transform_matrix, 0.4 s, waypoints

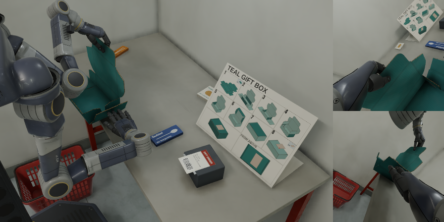R 364 -71 832, 8 47 -88, 16 86 48, 29, tips 56 104 74, 27 145 94, 4 150 106, -18 145 98, -40 123 85. L 468 207 1063, 9 -3 -100, -93 36 -9, 0, tips 17 -62 119, 21 -75 126, 4 -68 127, -12 -65 120, -27 -87 110. Base. Camera -60 -914 1774, 47 59 -66, 78 -62 0
right matrix: -0.984 0.157 0.084 0.364 0.178 0.863 0.473 -0.071 0.002 0.480 -0.877 0.832; gripper: 0.029; thumb: 0.056 0.104 0.074; index: 0.027 0.145 0.094; middle: 0.004 0.150 0.106; ring: -0.018 0.145 0.098; little: -0.040 0.123 0.085
left matrix: -0.364 -0.927 0.087 0.468 -0.931 0.363 -0.025 0.207 -0.008 -0.090 -0.996 1.063; gripper: 0.000; thumb: 0.017 -0.062 0.119; index: 0.021 -0.075 0.126; middle: 0.004 -0.068 0.127; ring: -0.012 -0.065 0.120; little: -0.027 -0.087 0.110
base: 0.000 0.000 0.000

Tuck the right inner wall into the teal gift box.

right matrix: -0.989 0.129 0.067 0.369 0.145 0.872 0.467 -0.051 0.002 0.472 -0.882 0.850; gripper: 0.031; thumb: 0.056 0.104 0.075; index: 0.027 0.144 0.097; middle: 0.004 0.155 0.097; ring: -0.017 0.146 0.097
left matrix: -0.359 -0.931 0.069 0.467 -0.933 0.358 -0.020 0.208 -0.007 -0.072 -0.997 1.058; thumb: 0.015 -0.082 0.105; index: 0.021 -0.068 0.125; middle: 0.005 -0.038 0.111; ring: -0.012 -0.064 0.120; little: -0.027 -0.088 0.110
